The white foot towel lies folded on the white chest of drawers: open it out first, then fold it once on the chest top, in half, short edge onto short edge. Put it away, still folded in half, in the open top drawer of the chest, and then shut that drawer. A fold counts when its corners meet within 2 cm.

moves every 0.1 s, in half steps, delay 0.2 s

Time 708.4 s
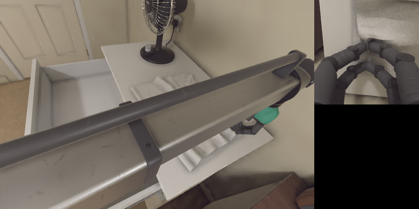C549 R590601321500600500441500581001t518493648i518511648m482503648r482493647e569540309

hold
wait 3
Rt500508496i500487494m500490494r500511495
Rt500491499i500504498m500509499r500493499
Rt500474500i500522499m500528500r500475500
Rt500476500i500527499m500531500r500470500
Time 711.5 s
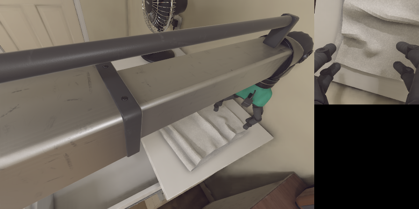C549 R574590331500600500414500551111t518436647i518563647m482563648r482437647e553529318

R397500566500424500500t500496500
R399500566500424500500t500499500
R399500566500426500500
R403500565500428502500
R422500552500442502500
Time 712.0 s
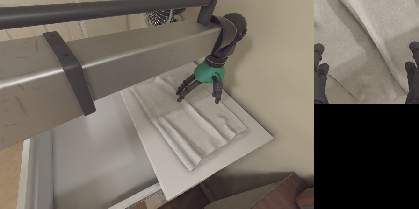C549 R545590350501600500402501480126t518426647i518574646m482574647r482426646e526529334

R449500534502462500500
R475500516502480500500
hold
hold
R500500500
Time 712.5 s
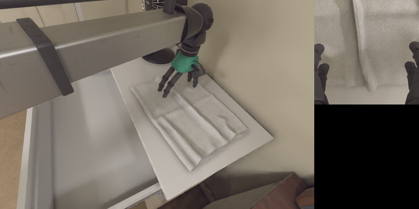C549 R533590358500600500414500450126t518426647i518574646m482574647r482426646e514529341

hold
R500510500e500510502
R500526500e502526502
R500542500e502538502
R500546500e502544502
R500540500e502540502
R500524500e502524502
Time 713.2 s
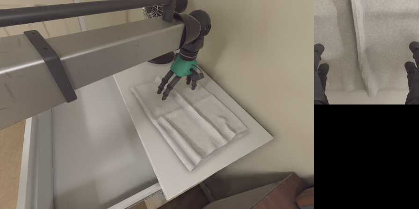C549 R533597358500600500413500450126t518426647i518574646m482574647r482426646e514536341

hold
hold
hold
hold
hold
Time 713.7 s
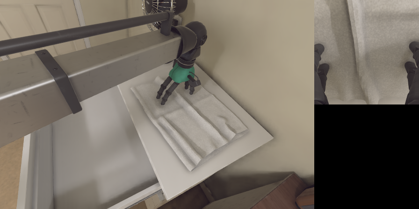C549 R533601358500600500413500450126t518426647i518574646m482574647r482426646e515539341

R500502500
hold
R500504500
R500506500
R500508500
R500508500
R500508500
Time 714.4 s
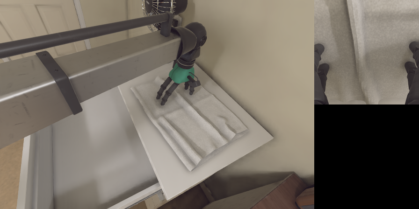C549 R533602358500600500413500450126t518426647i518574646m482574647r482426646e515541341

R500508500
R500508500
R500508500
R500508500
R500500500r500501501
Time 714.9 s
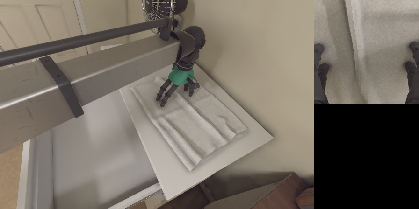C549 R533604358500600500413500450126t518426647i518574646m482574647r482425646e515543341

hold
Ri500499501r500502501
Rt500501500
Rm500499501
hold
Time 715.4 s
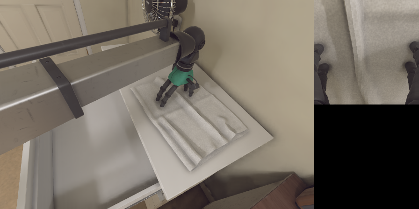C549 R533604358500600500413500450126t518425646i518575647m482575646r482425646e514543341

R495502508500502500500m500498501
R488502521500504500500i500498500m500498500
R481502537500506500500t500502500
R474502548500508500500t500502501r500502501
R472500554500510500500
R470500556500510500500i500499501
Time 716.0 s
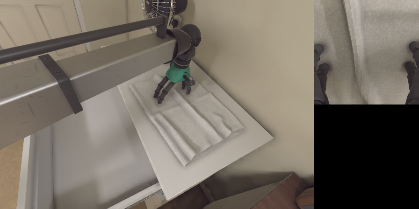C549 R529604365500600500411500454126t518426646i518574646m482574646r482425646e511543347

R474502548500508500500
R481502535500506500500
R488502521
hold
R500500504t500501500r500502500
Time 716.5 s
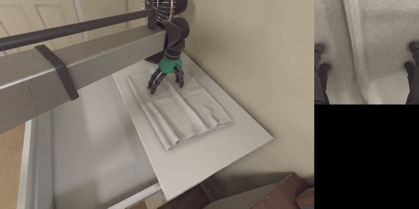C549 R523604375501600499408500460126t518426647i518574647m482574646r482426647e506543357

Rm500499501
Rr500502500
R500496502m500498501
R500482502r500502501e502482500
R500466502t500500501e502466498
R500452500t500499500m500501500r500499500e502458498
R500452498i500501500e502456498
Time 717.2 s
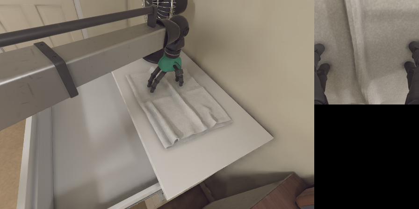C549 R523602376500600500408500460126t518427647i518573647m482573647r482427647e506539357

R500458500e502458498
R500472500e502472500
R500490500
hold
hold
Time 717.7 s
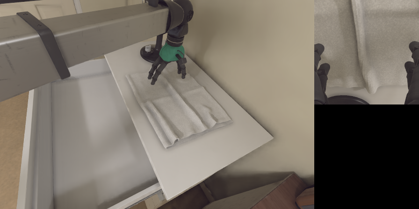C549 R523592375500600500408500460126t518426647i518574647m482574647r482427647e506530357

hold
R482500477t500503500i500497500m500497500r500502500
R460500451t500511500i500489500m500489500r500511500
R439498427500498500500t500512500i500489500m500489500r500512500
R429500412500496500500t500510500i500490499m500490499r500511500
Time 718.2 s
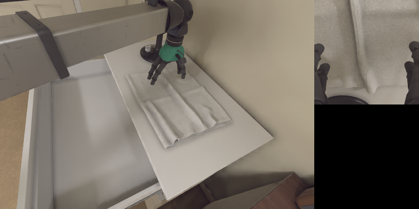C549 R520592372500600500408500460126t518428647i518572647m482572647r482428647e502530352

R421498404500496500500t500507499i500491499m500490499r500511499
R423498408500496502500t500505500i500490500m500489500r500511500
R439500429t500505500i500489500m500489500r500510500
R460502453500498500500t500506500i500496500m500495500r500505500
R480502476t500508500i500496500m500496500r500503500
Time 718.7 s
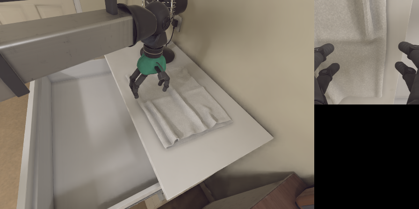C549 R500591348500600500410500457096t518443647i518555647m482554647r482447647e482530328

Rt500499500i500496500m500496500r500504500
R502500500t500502501i500489500m500489500r500511500
Rt500503500i500499500m500499500r500501500
Rt500506500i500496500m500497500r500503500
Rt500502500i500504500m500505500r500495500
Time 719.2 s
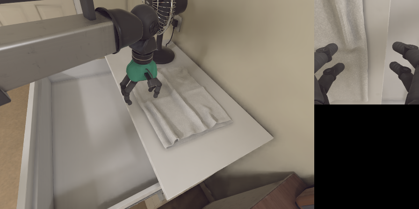C549 R496592343500600500410500456080t518448647i518544647m482543647r482457647e480530325

R511500509t500506500i500491500m500491500r500510500
R532500527t500511500i500488500m500488500r500512500
R536500529t500511500
R519500516t500510500i500495500m500495500
Rt500505500i500497500m500497500
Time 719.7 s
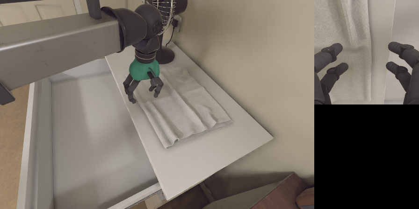C549 R501592347500600500410500456061t518460647i518537647m482536647r482464647e485530329

Rt500502499i500496499m500496499r500504499
Rt500505498i500490498m500490498r500509498
R500504500t500501500i500499500m500499500r500499500
R500518500m500503501r500497501e500518500
R500534500t500499501i500504501e500534500
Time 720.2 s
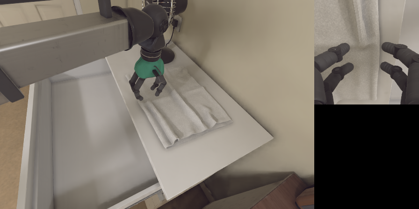C549 R502592348500600500410500456043t518469646i518528646m482528646r482472646e485531329

R500544500e500542500
R500546500m500501500e500544500
R500538500i500501500e500538500
R500520500e500520500
hold
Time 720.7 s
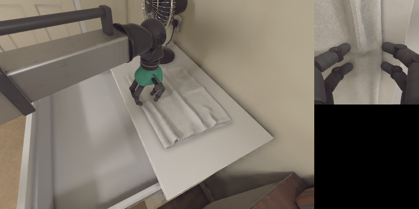C549 R502602348500600500410500456047t518468647i518531647m482532647r482468647e485541329

hold
R494500498
R488500495
R485500491
R481500490
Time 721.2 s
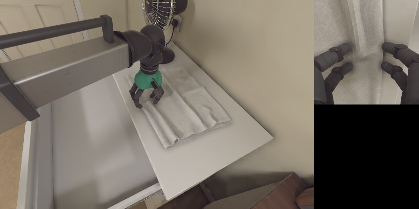C549 R501603347500600500410500456048t518468647i518532647m482532647r482468647e484542329

R479500490
R479500490
R479500488
R481500490
R485500493
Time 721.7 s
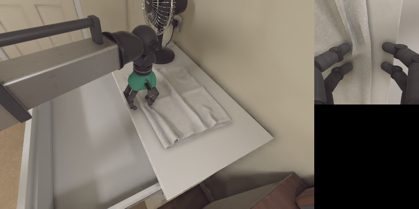C549 R496603345500600500410500456048t518468647i518532647m482532647r482468647e478542326

R488500495
hold
hold
hold
R500502500
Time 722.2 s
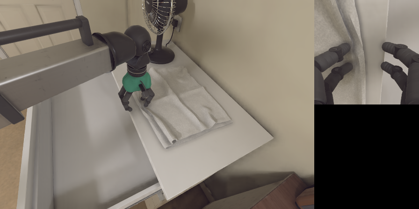C549 R493603343500600500410500456048t518468647i518532647m482532647r482468647e476542324

R500506500t500501499
R500508500
hold
hold
Ri500498500m500498500r500502500
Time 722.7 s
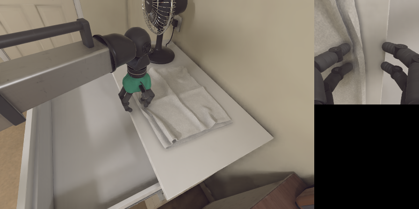C549 R493604343500600500410501456048t518468646i518532647m482532647r482468647e476543324

Rt500504501i500495500m500495500r500505500
Rm500494500
Rt500504501i500495500m500494500r500505500
Rt500505500i500495500m500494500r500505500
Rt500506500i500495500m500494500r500505500
Rt500506500i500495500m500494500r500505500
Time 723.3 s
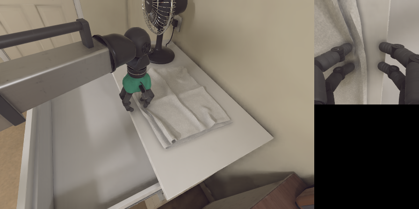C549 R493604343501600500410501456038t518472647i518526647m482525647r482472647e476543324

Rt500506500i500495500m500494500r500505500
Rt500506500i500495500m500494500r500505500
Rt500506500i500495500m500494500r500505500
Rt500506500i500495500m500494500r500505500
Rt500506500i500495500m500494500r500505500
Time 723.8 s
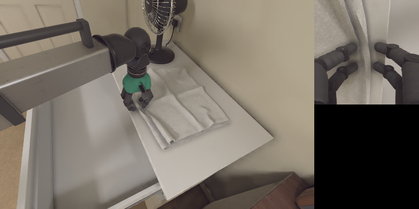C549 R493604343501600500410501456023t518480647i518518647m482516647r482478646e476543324

Rt500506500i500495500m500494500
Rt500506500i500494500m500494500r500504501
Rt500506500i500494500m500494500r500504501
Rt500501499i500494499m500494499r500505500
Ri500493499m500493499r500506499
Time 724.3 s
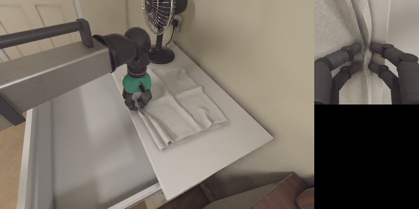C549 R493604343501600500410501456010t518486647i518512647m482508647r482483647e476543324

Ri500493499m500493499r500507499
Rr500502499
Rt500501500i500493499
Rt500501500i500492499m500497499r500502499
Ri500496498m500495498r500503499
Rt500506498i500491495m500490495r500509497
Rt500510496i500486493m500485493r500514495
Rt500511496i500484492m500483492r500516494
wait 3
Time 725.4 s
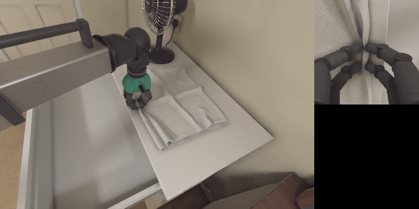C549 R493604343500600500410501456004t518485647i518505647m482503647r482484647e476543324

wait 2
R500500500
R500490500e502488500
R500472500e502470500
R500456500e502460500
R500450500e502456500
R500452500e502456500
R500462500e502462500
R500478500e502478500
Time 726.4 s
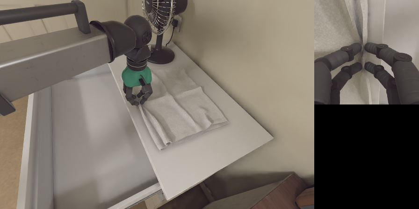C549 R493595343500600500410500456004t518485647i518505646m482503647r482484647e476532324

hold
hold
hold
hold
hold
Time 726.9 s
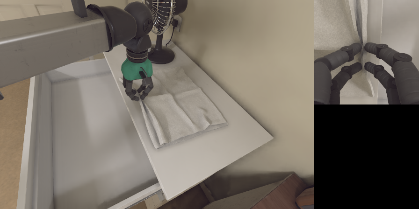C549 R493591343500600500410500456003t518485647i518505646m482503647r482484647e476530324

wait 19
R488500493
R473500486
R459500481
R452500478
R450500476
R450500476
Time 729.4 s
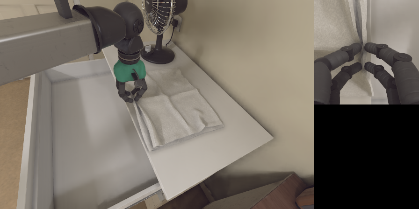C549 R485591339500600500410500456003t518485647i518505646m482503647r482484647e468530320

R450500476
R448500474
R448500474
R448500476
R450500476
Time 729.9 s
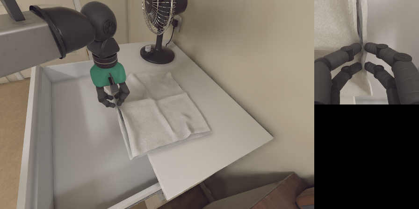C549 R470591332500600500410500456003t518485647i518505646m482503647r482484647e455530312

R450500476
R448500476
R448500476
R450500474
R450500474
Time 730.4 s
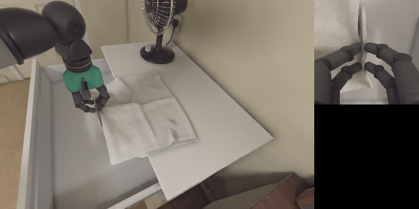C549 R456591325500600500410500456003t518485647i518505646m482503647r482484647e441530305

R448500476
R450500478
R461500481
R475500486
R488500495
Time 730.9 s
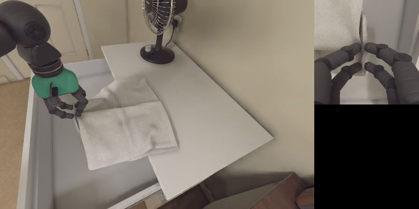C549 R443591319500600500410500456003t518485647i518505646m482503647r482484647e429530298

R496500500
hold
hold
hold
hold
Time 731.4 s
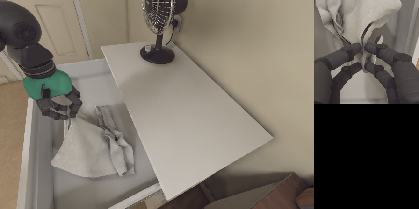C549 R441591318500600500410500456003t518485647i518505646m482503647r482484647e427530297

hold
hold
hold
hold
hold
